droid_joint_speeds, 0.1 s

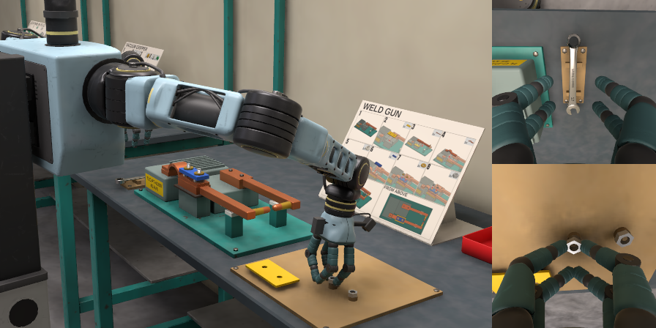R joints 88 77 -115 96 -88 72 -60, 386 -418 23, -17 4 -98, -21 -98 -1, 11, tips 18 -14 131, 19 14 131, -19 5 128, -19 -6 128. L joints 107 79 -116 101 -91 79 105, 449 424 130, 3 3 -100, 11 99 3, 49, tips 19 33 131, 19 -32 131, -19 -32 131, -19 33 131. Torso joints 765. Base. Camera -524 -1290 611, 60 75 -27, 78 -63 1

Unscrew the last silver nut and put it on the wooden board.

[0.00, 0.00, 0.00, 0.00, 0.00, 0.00, 0.00, 1.00, 0.000, -0.052, 0.010, -0.010, 0.080, 0.020, 0.000, 0.051, 0.010, 0.000, -0.051, 0.010, 0.00, 0.00, 0.00, 0.00, 0.00, 0.00, 0.00, 0.56, 0.000, 0.000, 0.000, 0.000, 0.000, 0.000, 0.000, 0.000, 0.000, 0.000, 0.000, 0.000, 0.000, 0.000, 0.000, 0.00]
